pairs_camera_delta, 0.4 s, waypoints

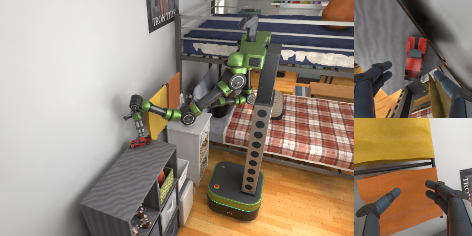R 69 -139 1956, -95 -29 -5, 27 -79 -55, 50, tips 0 -34 146, 12 33 147, -12 33 147. L -251 86 1619, 10 91 40, -38 -34 86, 86, tips 0 52 146, 12 -51 147, -12 -51 147. Camera 1985, -3 -84 -54

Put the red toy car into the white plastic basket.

R: position x=+0 y=+0 z=+0 grip=+1 thumb thumb_x=+0 thumb_y=+0 thumb_z=+0 index index_x=+0 index_y=+0 index_z=+0 middle middle_x=+0 middle_y=+0 middle_z=+0 | L: position x=+4 y=+32 z=+17 grip=-20 thumb thumb_x=+0 thumb_y=-15 thumb_z=-1 index index_x=+0 index_y=+12 index_z=-1 middle middle_x=+0 middle_y=+12 middle_z=-1
